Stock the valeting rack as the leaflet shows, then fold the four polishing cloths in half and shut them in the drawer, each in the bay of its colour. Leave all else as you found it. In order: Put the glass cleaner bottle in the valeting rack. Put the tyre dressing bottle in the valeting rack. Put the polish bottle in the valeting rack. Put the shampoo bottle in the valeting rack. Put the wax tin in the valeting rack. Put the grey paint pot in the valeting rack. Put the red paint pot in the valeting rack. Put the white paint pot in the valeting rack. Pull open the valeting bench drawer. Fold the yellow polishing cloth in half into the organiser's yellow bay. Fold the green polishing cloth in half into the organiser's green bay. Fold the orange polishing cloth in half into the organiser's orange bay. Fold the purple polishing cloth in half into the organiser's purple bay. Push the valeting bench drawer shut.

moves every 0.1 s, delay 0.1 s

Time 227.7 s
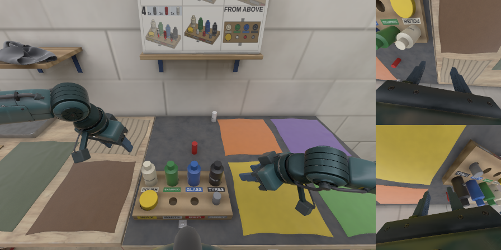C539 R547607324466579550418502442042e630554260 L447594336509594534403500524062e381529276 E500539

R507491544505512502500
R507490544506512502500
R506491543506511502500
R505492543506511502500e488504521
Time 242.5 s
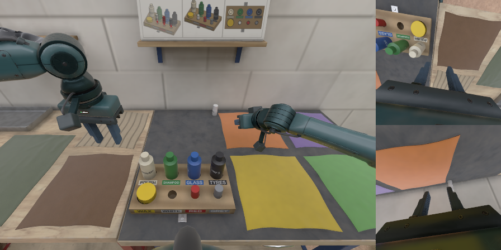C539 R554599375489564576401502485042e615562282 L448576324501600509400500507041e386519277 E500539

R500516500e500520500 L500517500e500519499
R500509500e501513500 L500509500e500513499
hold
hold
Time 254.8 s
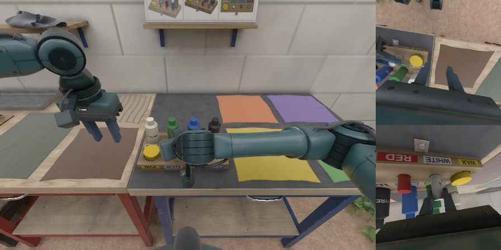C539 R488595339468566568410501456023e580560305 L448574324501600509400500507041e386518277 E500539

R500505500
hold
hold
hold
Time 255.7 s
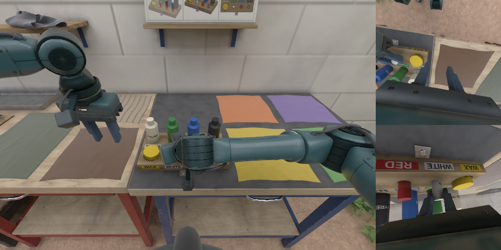C539 R488598339468566568410501456023e580562305 L448574324501600509400500507041e386518277 E500539

R500506500
R500504500
hold
hold
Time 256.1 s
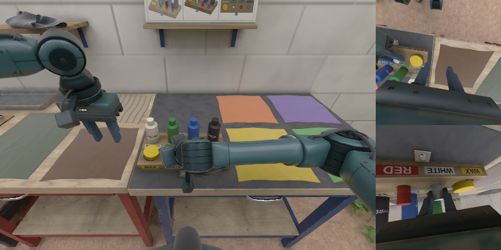C539 R487601339468565568410501456023e580564304 L448575324501600509400500507041e386518277 E500539

R500502500499500500516
hold
hold
hold
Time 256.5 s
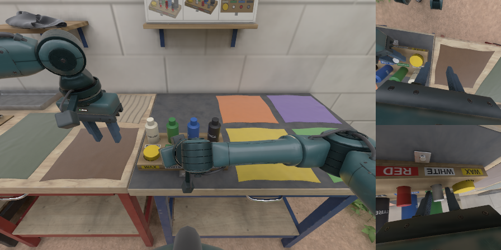C539 R487601339468566568410501456039e580564304 L448575324501600509400500507041e386518277 E500539

hold
hold
R502489495
R505477491
R509467489
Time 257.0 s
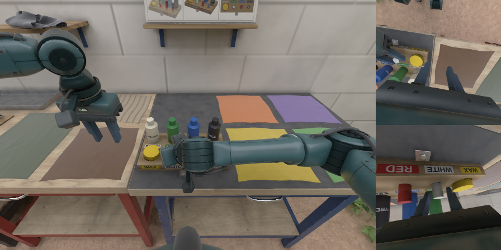C539 R488598338468566568410501456039e581563304 L448575324501600509400500507041e386518277 E500539

R513463489
R521465490497501498500
R529470491494503497500
R534475492493503497500
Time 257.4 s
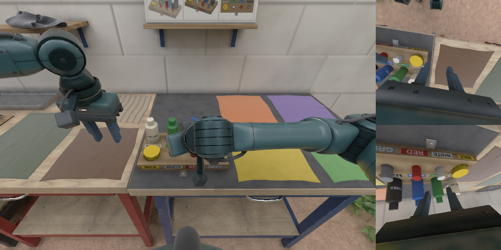C539 R495583333469568566410501457039e585555305 L448575324501600509400500507041e386518277 E500539

R537478493493503497500
R540483494492504497500
R543489494490504496500
R546494494489505496500
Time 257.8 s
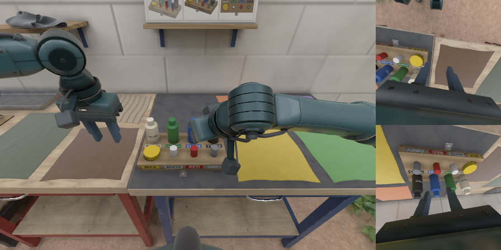C539 R514574330477578558407501462039e601546298 L448575324501600509400500507041e386518277 E500539

R547497494489505497500
R547499495489506497500
R547500496489506496500
R547500497488506496500
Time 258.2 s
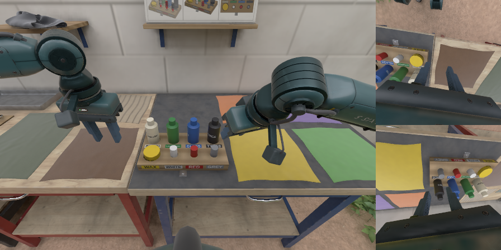C539 R532573328484586548405500469039e611544290 L448575324501600509400500507041e386518277 E500539

R548499497488506497500
R548498497489506497500
R545498496489505496500
R536498497491504497500
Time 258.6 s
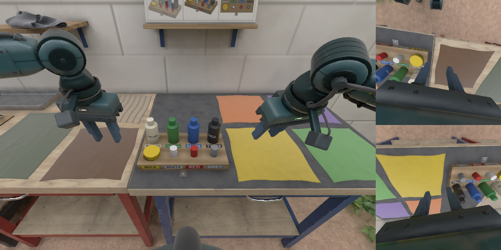C539 R552573327492594534403500477039e621543279 L448575324501600509400500507041e386518277 E500539

R525498498494503498500
R513499499
R504500500499501499500
hold
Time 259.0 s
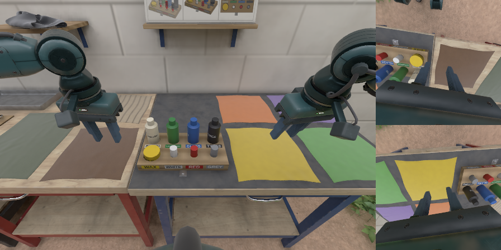C539 R562572326495596527402500481039e625542274 L448575324501600509400500507041e386518277 E500539

hold
R500500500
hold
B500499500
B500496500
B498492500
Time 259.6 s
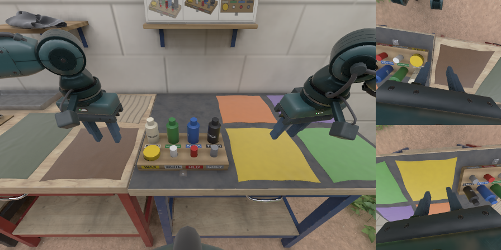C539 R562572326496596527402501481039e624542274 L448575324501600509400500507041e386518277 E500539

B497488500
B496483500
B495479500
B494476500
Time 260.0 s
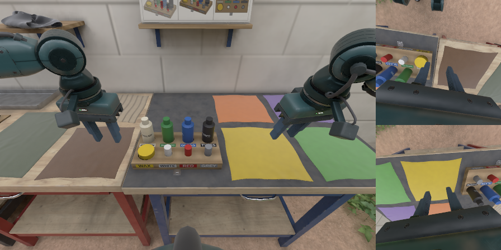C539 R562572326496596527402501481039e624542274 L448575324501600509400500507041e385518278 E500539

B493473500
B492468500
B502505498
B506511496
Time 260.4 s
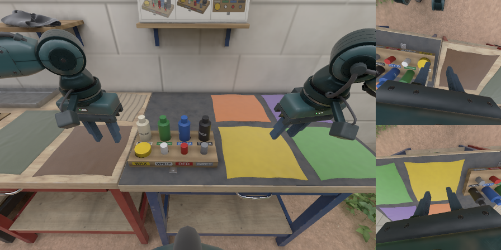C539 R561572326496596527402501481039e625542274 L448575324501600509400500507041e387518278 E500539

hold
hold
hold
hold
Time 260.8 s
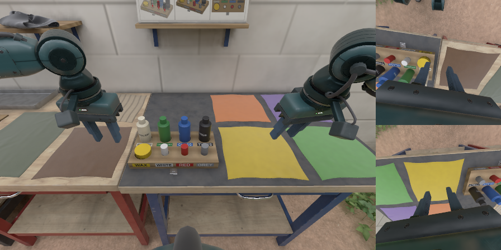C539 R561572326495596527402500481039e623542274 L448574324501600509400500507041e385518278 E500539

hold
R500500500
hold
hold
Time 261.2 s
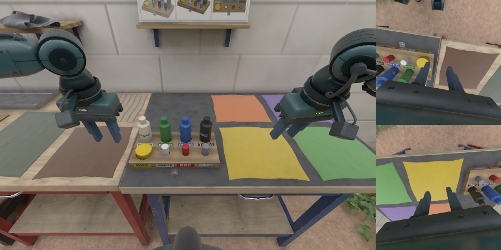C539 R562572326495596527402501481039e624542274 L448575324501600509400500507041e386518277 E500539

hold
hold
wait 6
B501502500
B501504500
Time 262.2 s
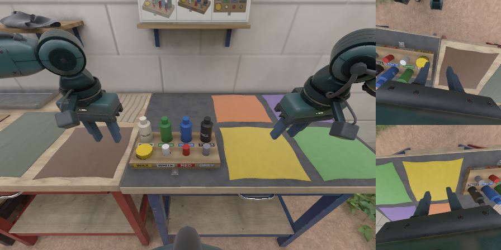C539 R562572326495596527402501481039e625542274 L448575324501600509400500507041e386518277 E500539

B501505500
B501504500
B500498500 E495501
E477503
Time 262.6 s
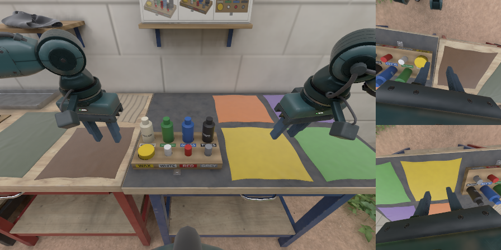C539 R562572326496596527402501481039e625542274 L448575324501600509400500507041e386518277 E500539

E449506
E417510
E387514
E364517
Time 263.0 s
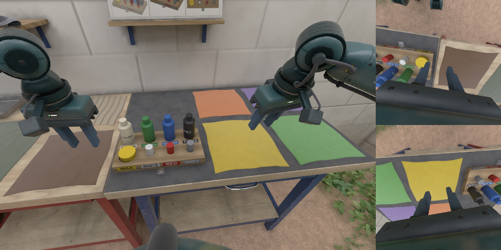C540 R544572335491596525407501464039e615542295 L432574313499600509401500490041e379517257 E490540

E349518
E344519
E349518
E364517
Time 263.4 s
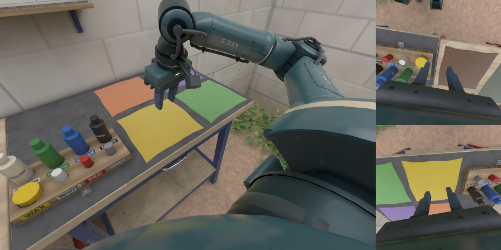C545 R474570341478596516444501417039e556540348 L395572259494600507425500434041e384516182 E455545

E387514
E418510
hold
hold
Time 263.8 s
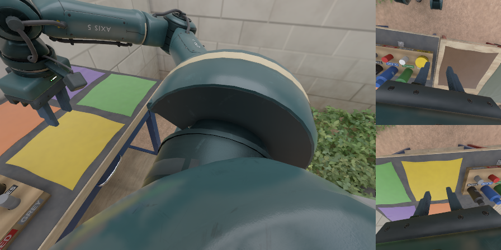C548 R421569312473596502493501400039e488539360 L394571202491600503468500405041e423514130 E425548

hold
hold
hold
hold
hold
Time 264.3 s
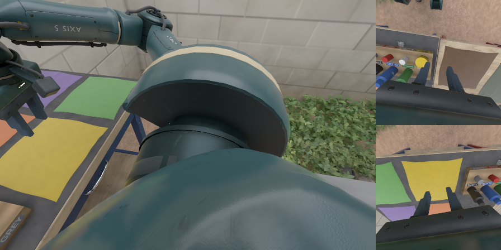C549 R415568306473596500501501400039e478538359 L397571195491600503475500403041e431514125 E421549

E502500
E518497
E546493
E580487
E610483
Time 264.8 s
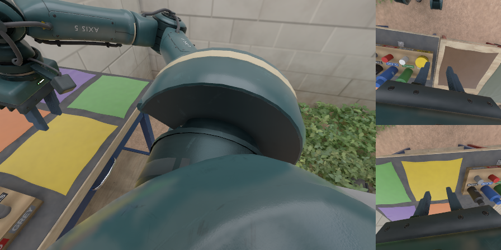C548 R428569319473596505485501401039e499539360 L393571211491600504460500408041e416515137 E429547

E632479
E643478
E640478
E624481
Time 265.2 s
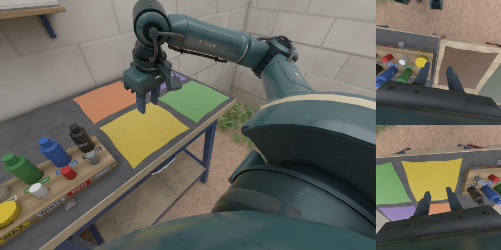C543 R481571342479596517439501421039e563541344 L398573265494600508421500439041e382516189 E458543

E597485
E561491
hold
hold
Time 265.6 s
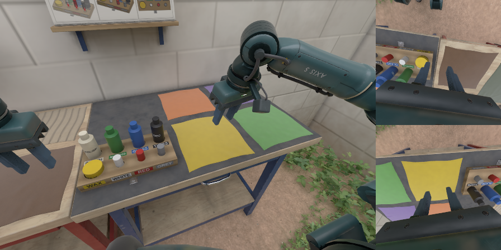C539 R528572340487596524413501451039e604542310 L421575303498600509403500476041e376518239 E482539

hold
hold
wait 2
R509502495497503500500
R519505489495506499500
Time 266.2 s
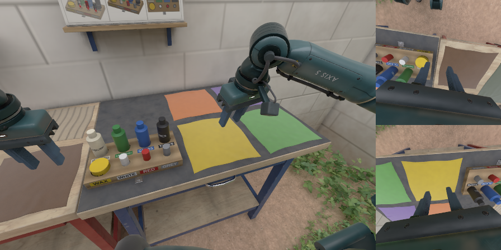C539 R530572339488596524412501453039e605542308 L422575304498600509403500477041e376518241 E483539

R528507484492508499500
R533508480490510499500
R536508479490511499500
R535507478490511498500
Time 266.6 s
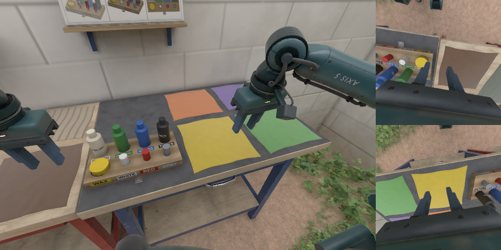C539 R541575333491599515407497463039e613542301 L422575304498600509403500477041e376518241 E483539

R534506478489511498500
R534505478489511498500
R533507479490511499500
R532509480490511499500
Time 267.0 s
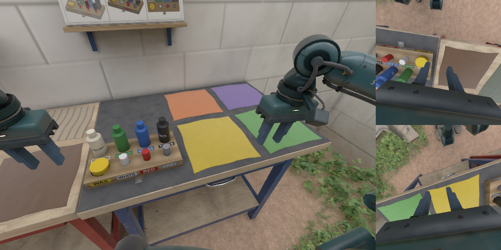C539 R557578323495600499402495482039e624542285 L422575304498600509403500477041e376518241 E483539

R533509480489511498500
R535507480489511498500
R534508480490511498500
R533509479490511499500
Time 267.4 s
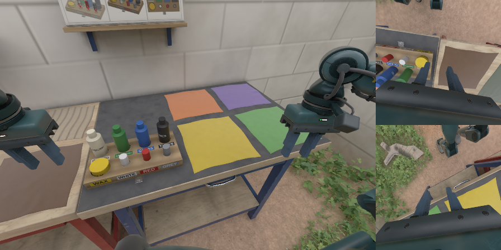C539 R570581315496599486400495497039e628540274 L422575304498600509403500477041e376518241 E483539

R534508478489511499500
R534506480490511498500e505495471
R528505484492509498500e503498478
R519503488494506499500
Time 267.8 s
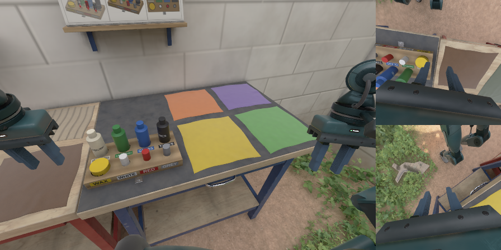C539 R585584306494596472401498514039e631537261 L422575304498600509403500477041e376518241 E483539

R510501494
R503500498
hold
hold
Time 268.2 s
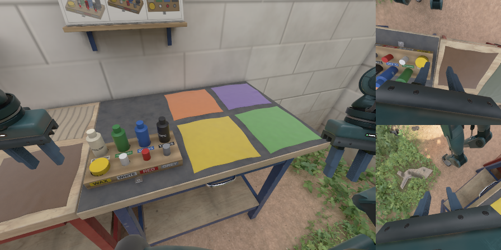C539 R590585303493594468402500519039e631537256 L422574304498600509403500477041e376518241 E483539

B499500500
B491500500
B477500500
B461500500
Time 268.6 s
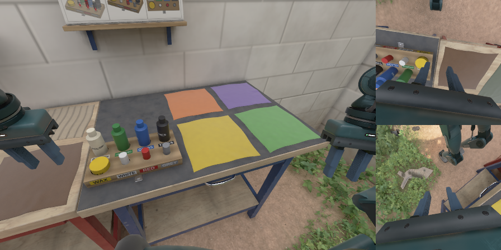C540 R590585303494594467402500519039e631537257 L422575304498600509403500477041e376518241 E483539

B450499499
B446499499
B448499499
B454499500
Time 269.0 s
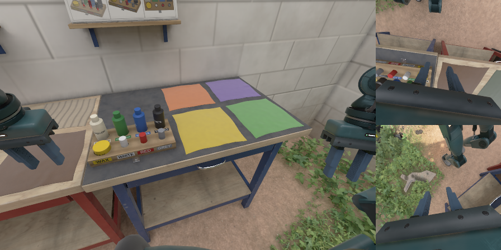C539 R590585303493594468402500519039e630537259 L422574304498600509403500477041e375518244 E483539

B466499500
B482500500
hold
hold
